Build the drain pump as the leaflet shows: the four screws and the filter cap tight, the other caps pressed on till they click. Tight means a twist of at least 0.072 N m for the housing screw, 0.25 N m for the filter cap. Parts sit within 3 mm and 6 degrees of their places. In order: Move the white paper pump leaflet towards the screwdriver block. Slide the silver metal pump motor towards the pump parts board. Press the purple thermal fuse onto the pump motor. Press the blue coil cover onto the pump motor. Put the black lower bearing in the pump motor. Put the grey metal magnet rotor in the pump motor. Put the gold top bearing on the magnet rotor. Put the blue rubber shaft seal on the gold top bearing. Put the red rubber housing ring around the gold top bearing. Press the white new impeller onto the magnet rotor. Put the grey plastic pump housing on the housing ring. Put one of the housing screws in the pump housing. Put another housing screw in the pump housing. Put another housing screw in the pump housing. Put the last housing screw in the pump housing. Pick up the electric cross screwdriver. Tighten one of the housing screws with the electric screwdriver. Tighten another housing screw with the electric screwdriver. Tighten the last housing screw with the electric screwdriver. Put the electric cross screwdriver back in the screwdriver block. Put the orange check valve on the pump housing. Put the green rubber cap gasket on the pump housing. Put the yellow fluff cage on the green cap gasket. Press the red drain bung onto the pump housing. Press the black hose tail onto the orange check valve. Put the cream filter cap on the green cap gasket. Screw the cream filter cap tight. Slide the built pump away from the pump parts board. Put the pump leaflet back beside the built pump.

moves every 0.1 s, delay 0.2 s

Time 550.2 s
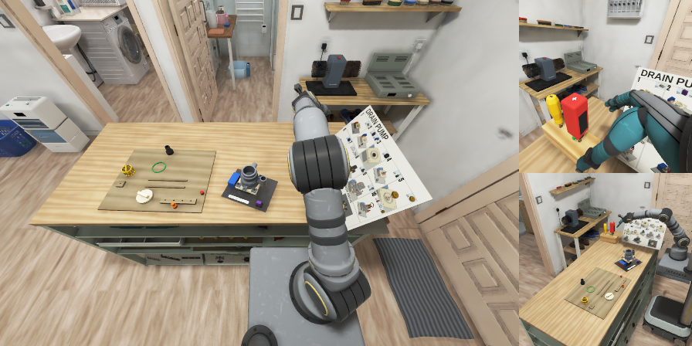C553 R552614409486576563598501520081t513489603i520589604m505590605e522560297 E500553

hold
hold
R504502504503503500500t500508501i500497501m500497500
R507505509506505501500t500509501i500495501m500495500
R509508515509508501500
R511509517511510501500i500495500m500495500
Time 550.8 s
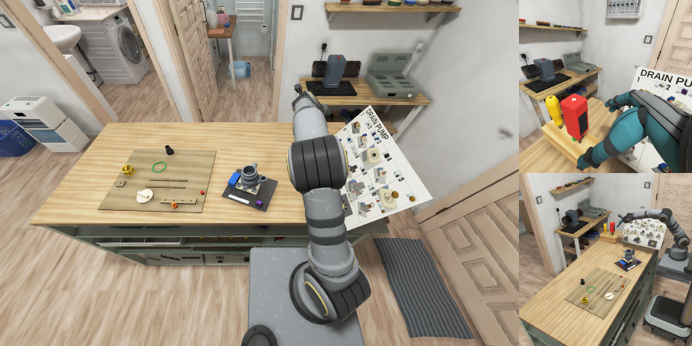C553 R552614409488575565598501518081t513494604i520588605m505588605e522560297 E500553

R511508516511510501500i500496500m500495500
R509507513509508500500
R505504508505505500500
R503502503
R502499501501501500500
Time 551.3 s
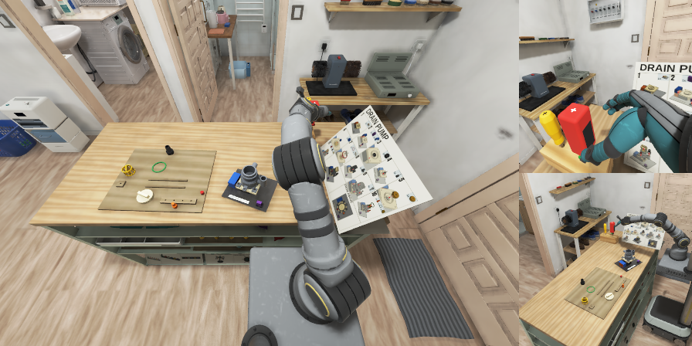C553 R557618416496565576600500505070t513498604i520581605m505581605e517568304 E500553

hold
R501500500
R501501501
R502505506
R502510512
R502513515
